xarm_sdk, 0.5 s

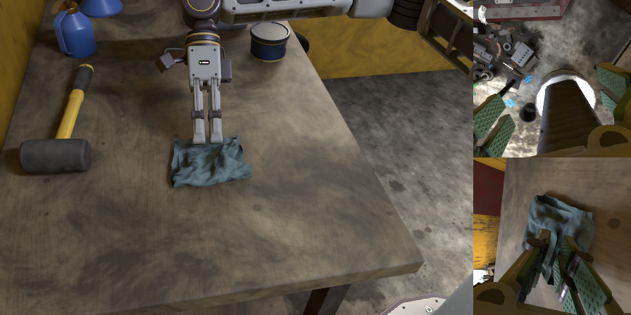R 178 -720 934, 56 48 -67, -52 -43 -74, 17. L 508 -19 1051, 0 0 -100, 0 -100 0, 112. Camera 596 -398 1415, -60 -37 -72, -56 83 4
right.set_servo_cartesian([178.4, -720.1, 934.2, -132.3, 0.4, -50.0])
right.set_gripper_position(128)
left.set_servo_cartesian([507.7, -18.7, 1050.8, -179.9, 0.1, 0.1])
left.set_gripper_position(850)

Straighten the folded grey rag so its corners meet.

right.set_servo_cartesian([166.2, -733.9, 952.3, -137.8, 0.3, -50.0])
right.set_gripper_position(280)
left.set_servo_cartesian([507.7, -18.5, 1050.8, -179.9, 0.1, 0.1])
